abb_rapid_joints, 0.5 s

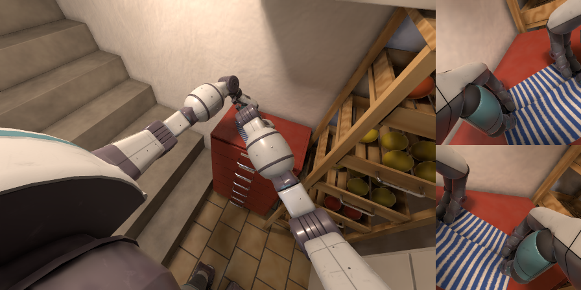R joints 44 -2 -50 80 -12 -101 86, 703 111 150, 7 4 -100, 74 -67 2, 9, tips 22 43 152, 30 71 154, 6 73 153. L joints 50 27 -32 63 67 -67 -38, 812 223 150, -5 -7 -100, -67 74 -2, 7, tips 22 -45 153, 30 -72 154, 6 -72 153. Torso joints 569. Camera 92 36 813, 55 29 -78, 47 -88 0
T_ROB_R: MoveAbsJ [43.6,-1.9,-50.0,79.9,-11.6,-100.9,86.4], vmax, fine, tool0;
T_ROB_R: g_MoveTo 8.7;
T_ROB_R: Set_thumb [21.9,43.1,152.4];
T_ROB_R: Set_index [29.7,71.1,154.5];
T_ROB_R: Set_middle [6.2,73.2,153.3];
T_ROB_L: MoveAbsJ [50.4,27.1,-32.1,63.4,67.0,-66.6,-38.0], vmax, fine, tool0;
T_ROB_L: g_MoveTo 6.8;
T_ROB_L: Set_thumb [21.5,-44.9,152.5];
T_ROB_L: Set_index [30.0,-72.4,154.4];
T_ROB_L: Set_middle [6.3,-71.9,153.4];
Set_torso [569.0];

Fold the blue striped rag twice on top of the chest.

T_ROB_R: MoveAbsJ [43.6,-1.9,-50.1,79.8,-11.6,-100.8,86.5], vmax, fine, tool0;
T_ROB_R: g_MoveTo 0.0;
T_ROB_R: Set_thumb [24.0,69.3,142.9];
T_ROB_R: Set_index [28.8,51.5,146.5];
T_ROB_R: Set_middle [6.1,63.2,150.4];
T_ROB_L: MoveAbsJ [50.4,27.1,-32.1,63.3,67.0,-66.6,-38.1], vmax, fine, tool0;
T_ROB_L: g_MoveTo 0.0;
T_ROB_L: Set_thumb [24.7,-70.6,142.2];
T_ROB_L: Set_index [29.3,-53.2,147.0];
T_ROB_L: Set_middle [6.4,-63.1,150.3];
